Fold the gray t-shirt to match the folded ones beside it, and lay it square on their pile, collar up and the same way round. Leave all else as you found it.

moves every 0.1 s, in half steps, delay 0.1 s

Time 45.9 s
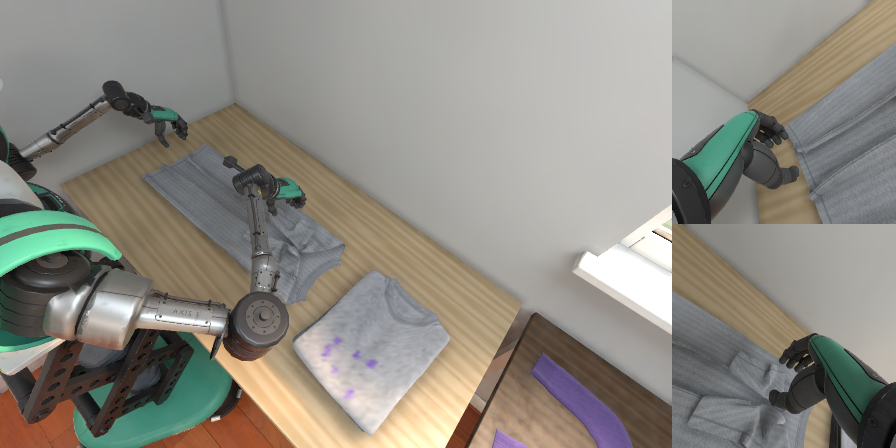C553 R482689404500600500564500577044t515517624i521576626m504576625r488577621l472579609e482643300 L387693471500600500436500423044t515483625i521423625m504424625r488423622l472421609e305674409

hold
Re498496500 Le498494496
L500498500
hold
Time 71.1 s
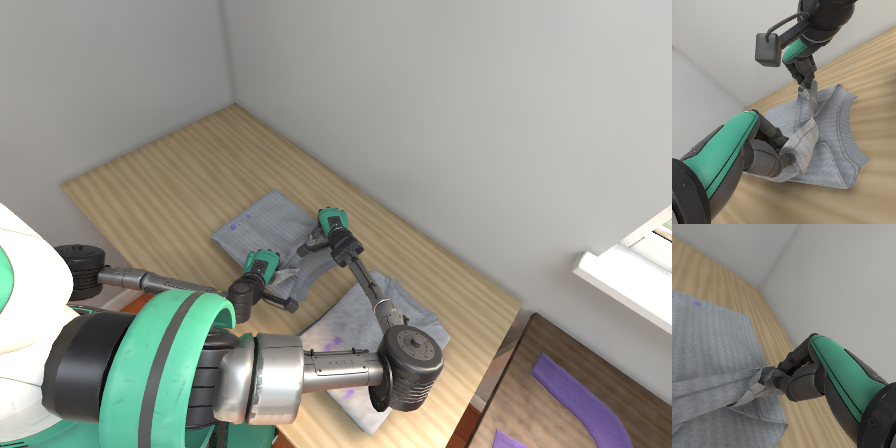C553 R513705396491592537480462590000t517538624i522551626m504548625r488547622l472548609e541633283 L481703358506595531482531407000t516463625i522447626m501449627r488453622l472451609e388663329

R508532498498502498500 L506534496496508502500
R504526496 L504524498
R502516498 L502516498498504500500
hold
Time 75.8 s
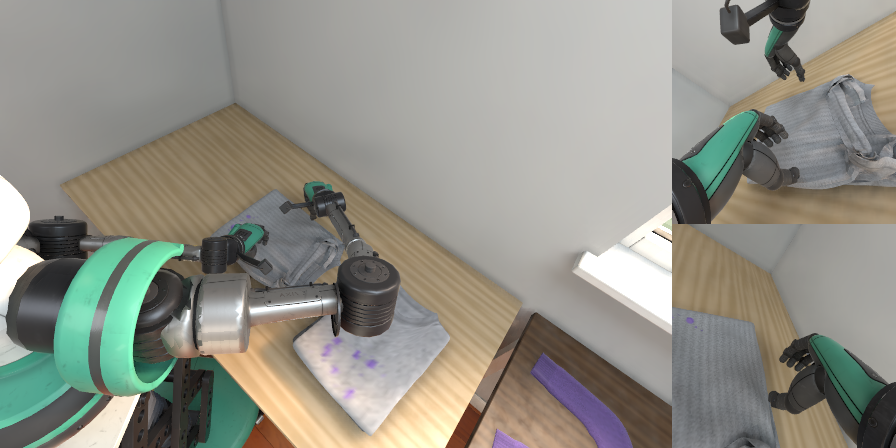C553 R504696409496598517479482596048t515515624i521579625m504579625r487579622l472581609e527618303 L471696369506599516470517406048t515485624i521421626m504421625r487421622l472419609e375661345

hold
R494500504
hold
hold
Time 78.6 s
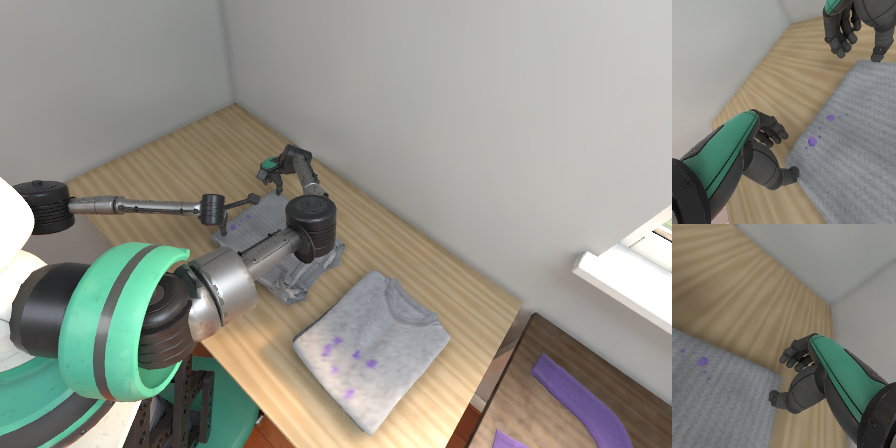C553 R470706437501600498432502574046t515516624i521577625m504578625r487578622l472580609e501628345 L437704396500600499548499412047t515484624i521422626m504422625r487422622l472420609e365648359

R488522510498496496500 L482522514496488498500
R492520508498498498500 L486522510496492498500
R496514506498498498500 L490520508498494498500
R496512504 L494516506498496498500
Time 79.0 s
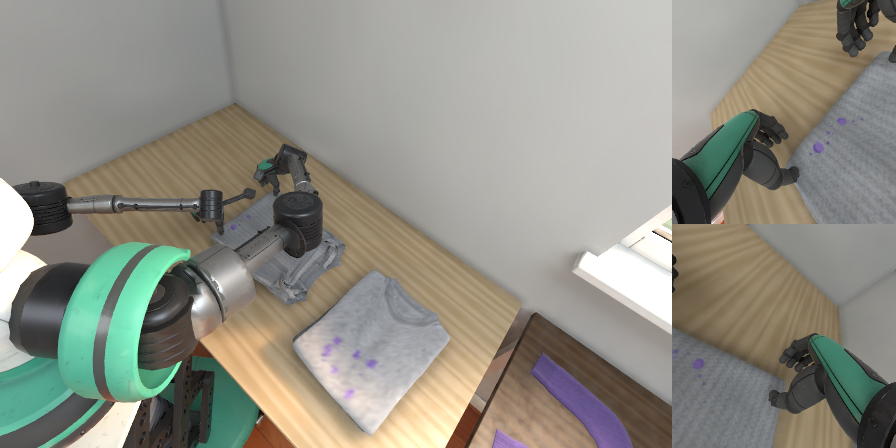C553 R468710439503600496430505572046t515516624i521577625m504578625r487578622l472580609e496631348 L434709399502600496554496416047t515484624i521422626m504422625r487422622l472420609e364650359

L496508504
L498502500
hold
hold
R502502498500500498500 L502502498
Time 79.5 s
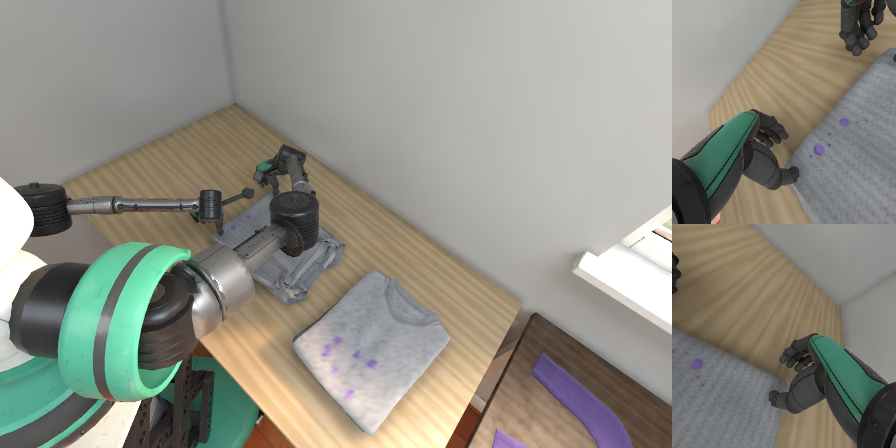C553 R467711439503600496430505572046t515516624i521577625m504578625r487578622l472580609e495631348 L434709399503600496555495416047t515484624i521422626m504422625r487422622l472420609e364650359

R502506498 L504506498498500498500
R504510496498500498500 L506510498
R504516496496500498500 L506516498496500498500
R504522496 L504522498
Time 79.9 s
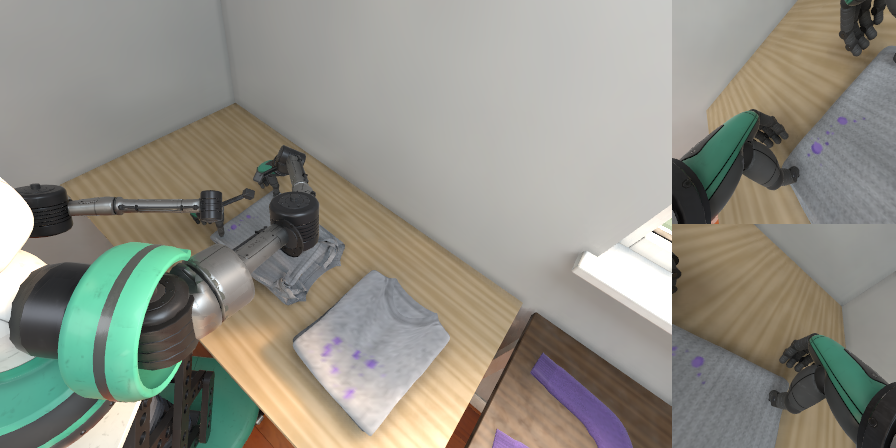C553 R468712439504600495431507572046t515516624i521577625m504578625r487578622l472580609e494632348 L435711399504600495555494416047t515484624i521422626m504422625r487422622l472420609e365651358

R502524498 L502524498
R502524500500500498500 L502522500
R500522500 L502520500
R500514500 L500516500
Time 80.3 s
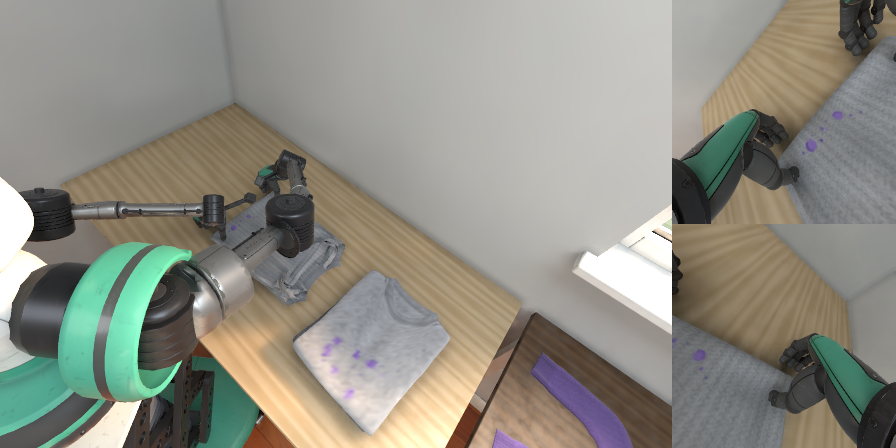C553 R469717438506600494431508571046t515516624i521577625m504578625r487578622l472580609e492635349 L436716399504600493555492417047t515484624i521422626m504422625r487422622l472420609e366652356

R500510500 L500510500
L498510500
hold
Lt501500500
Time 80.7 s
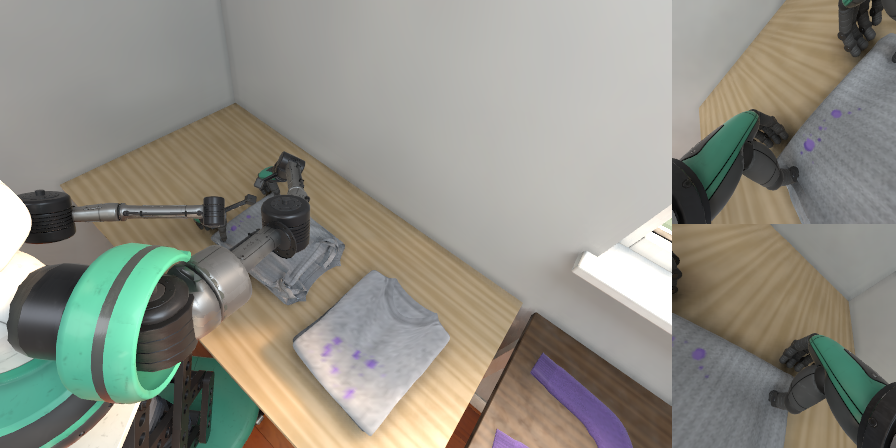C553 R468718438506600494431508572046t515516624i521577625m504578625r487578622l472580609e491636349 L436717399505600493554492416046t514484624i521422626m504422625r487422622l472420609e366652356

hold
Rt500503500i500497500m500497500r500497500l500497500 Lt501498500i500503500m500503500r500503500l500502500
R502508496t500505500i500495500m500495500r500494500l500495500 L500508498t501496500i500505500m500505500r500505500l500504500
R504508496i500495500m500495500l500495500 L502508496i500505500m500505500r500505500
R506508494t500505500i500495500m500495500r500494500l500495500 L502510494t500496501i500506500m500505500r500505500l501504500
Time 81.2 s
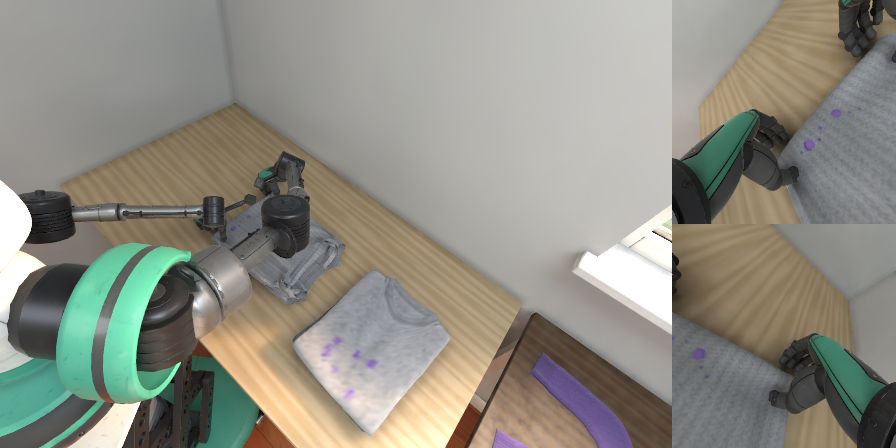C553 R469718438506600494431508572041t515517624i521574625m504574625r487574622l472577609e491635349 L436717398505600493554492417041t515482624i521426626m504426625r487425622l472423609e366653356

R506508494t500505500i500495500m500495500r500494500l500495500 L502510496t500496501i500506500m500505500r500505500l501504500
R506508496i500495500m500495500r500494500l500495500 L502510496i500506500m500505500r500505500l500504500
R506510496t500504500i500495500m500495500r500494500l500495500 L502510496t501496500i500506500m500505500r500505500l500504500
R506510494t500504500i500495500m500495500r500494500l500495500 L502510494t501496500i500506500m500505500r500505500l500504500
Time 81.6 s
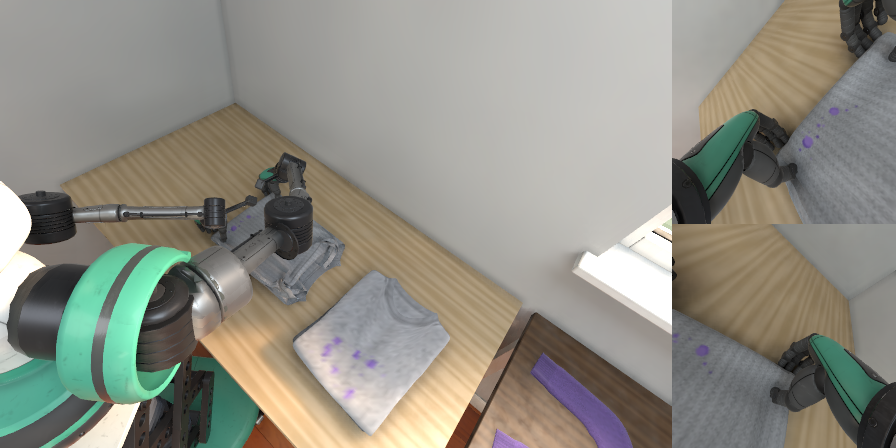C553 R470718437506600494431508572030t515522624i521567625m504568625r487566622l472570609e492635348 L437716397505600493555492417030t514477624i521433626m504432625r487432622l472428609e367653356

R506508494t500504500i500495500m500495500r500494500l500495500 L504510494t501496500i500507500m500505500r500505500l500505500
R506508494t500504500i500495500m500495500r500494500l500495500 L504510494t500496500i500508499m500505500r500505500l500505500
R508510494t500504500i500495500m500495500r500494499l500495500 L504510494t500496500i500508499m500505500r500505500l500505500
Rt500504500i500495500m500495500r500494499l501495500 L504510494t500496500i500508499m500506500r500505500l500506500
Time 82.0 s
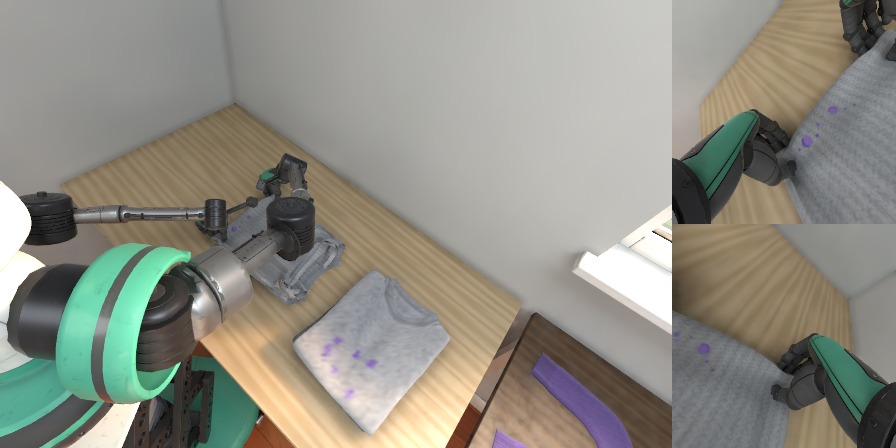C553 R470718436506600494431508572020t515527624i521562626m504562626r487559622l472564609e494635348 L437716396505600493555492417020t515473624i521439626m504437626r487438622l472434610e367653355

R506510494t500504501i500494500m500494500r500494500l501495500 L504512494m500506500r500505500l500506500
R506510494t500504500i500494499m500494499r500495500l500495500 L504512494t500497501i500507500m500506500r500505500l500506500
R508510494t500505500i500493499m500494499r500495500l500495500 L504510494t500496500i500507499m500506499r500505500l500506500
Rt500507499i500493499m500493499r500494500l500495500 Lt500496500i500509499m500506499r500506500l500506500
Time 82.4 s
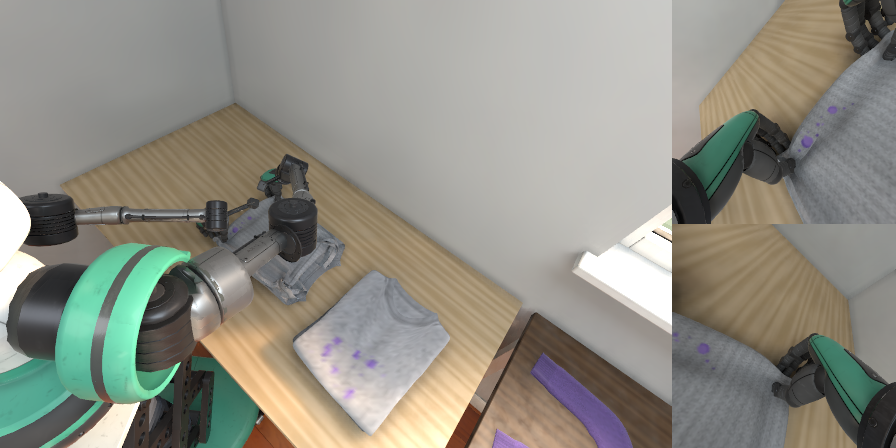C553 R471718436506600495431508571013t515529625i521558626m504557626r487552622l472558609e495635347 L438716395505600494555492417011t515470624i521443627m504444626r487444622l472441610e368653355

Rt500502500r500495500l500495500 Lt500495500i500504498m500507499r500506500l500506500
Ri500492499m500493499l500495500 Lt501499500i500503499r500506500l500506500
Ri500497499m500493499l500495500 Li500502498m500507499r500505500l500506500
Rm500493499l500496500 Lt501492498i500507497m501503498
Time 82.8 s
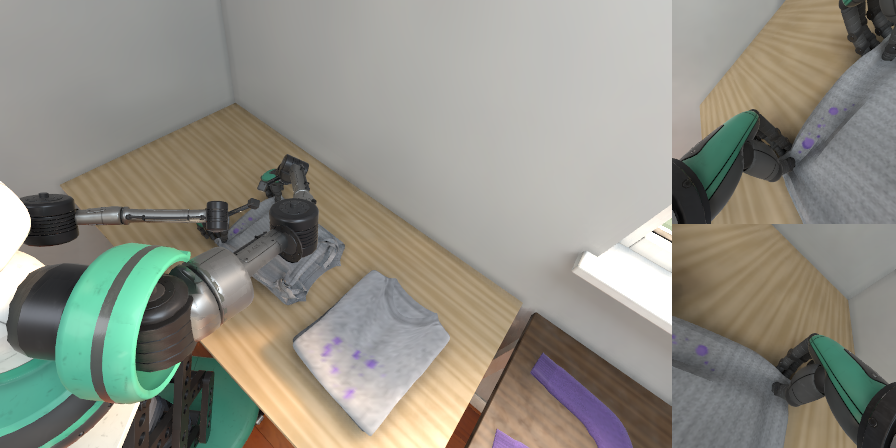C553 R471718436506600495431508571011t515529625i522555627m504554627r487548622l472552609e495635347 L438716395505600494555492417008t514470625i521447626m504447626r487450622l472448610e368653355

Rt500510498i499493498m500496498 Lt502480494i499513495m501505497
Rt502522494i498486496m501494496 Lt504469488i498518492m501507495
Rt503533488i498480492m501491494 Lt504466486i498518492m501508495
Rt504535485i498479491m501489494 L498512498m500509496
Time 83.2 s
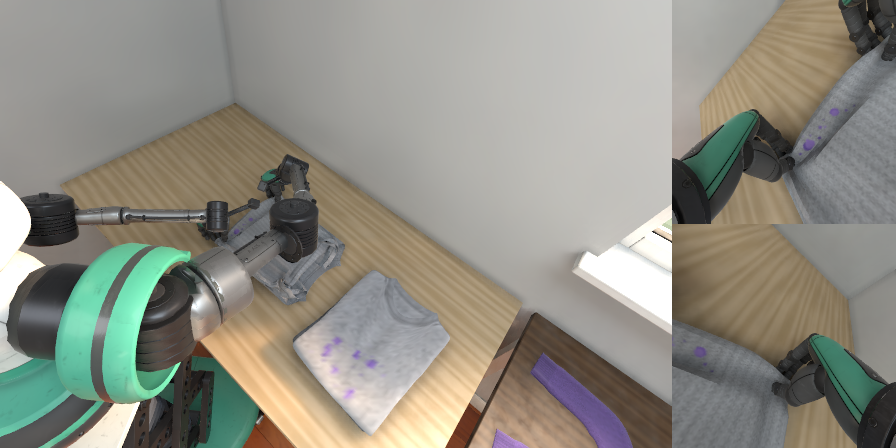C553 R471718436506600495431508571007t515531625i521553626m504553626r487547622l472549609e495635347 L439716395505600494555492417001t515466624i522451625m504449625r487453622l472451610e368653355

Rt504534485
Lt504469486i497519491
Ri499479491m501488494 Lm502510495
Lt504468486
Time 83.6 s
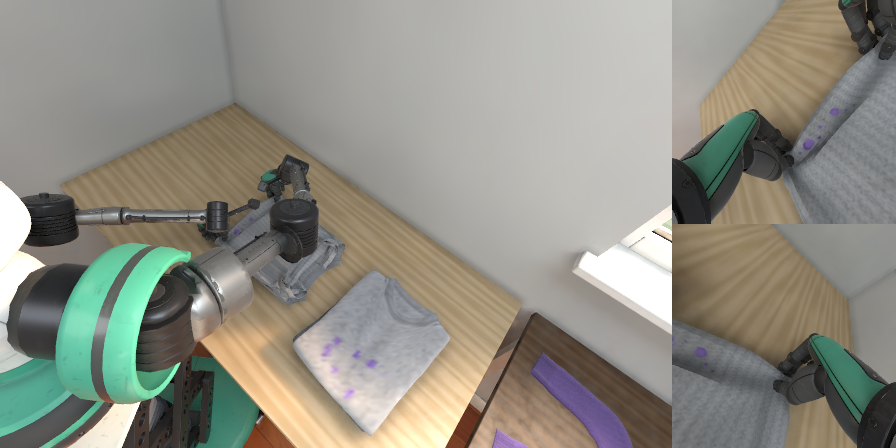C553 R471718436506600495431508571004t515533624i521552626m504553626r487548622l472549609e495635347 L439716395505600494555492417000t515465624i521451625m503449625r487453622l472451610e368653355

R506506496t504533486 L498508498
R506500496500500502500i499479491m500487494 L500502498500500502500
R508494498502500502500 L500496498502500502500
R506486498504500504500 L502488496504500504500m500511495
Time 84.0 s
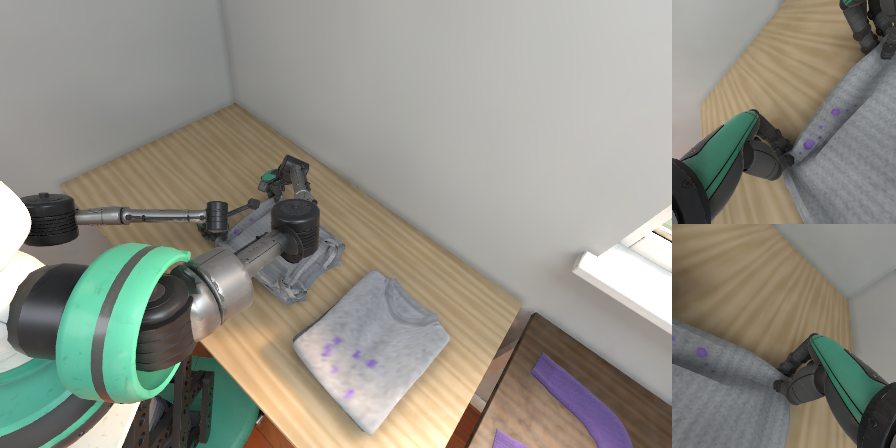C553 R471718435505600495430507571003t514533624i520551626m503552627r487548622l472549609e497635346 L438716395504600494555493417000t515465624i522450625m505449626r487453622l472451610e368653355

R506474498506500504500t505534485 L502478496506500504500
R504466496506500506500t505535485 L504466496508500504500e506484508
R504456494508500508500e530478481 L504456496510500506500e508480510
R506448494510500510500e537476477 L506450494510500508500e512478508
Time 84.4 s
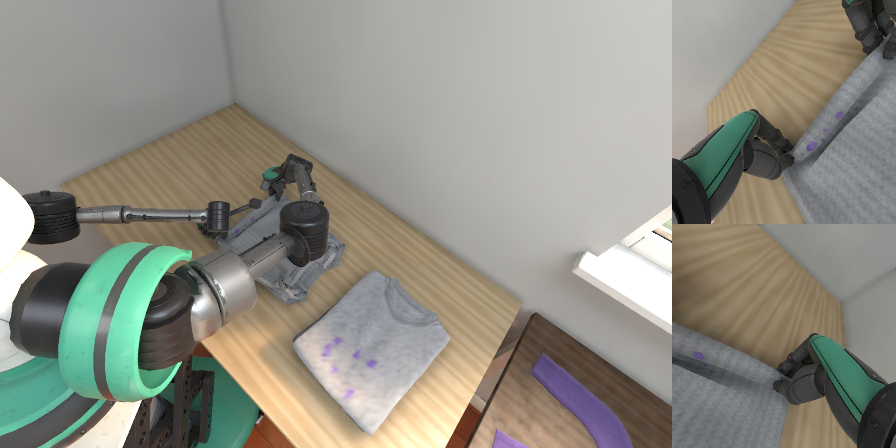C553 R472711435501600499430501572003t514533625i521551626m502551627r487548622l472549609e502632342 L439709394501600500555499416000t515465624i522451625m505449626r487453622l472451610e369650356

R510442492512500512500i498479490m503488494 L508444492514500510500
R512438490514502514500 L510438492516502510500
R514432488516504516500 L510432492518504512500
R516430486518504516500 L508432492520506512500
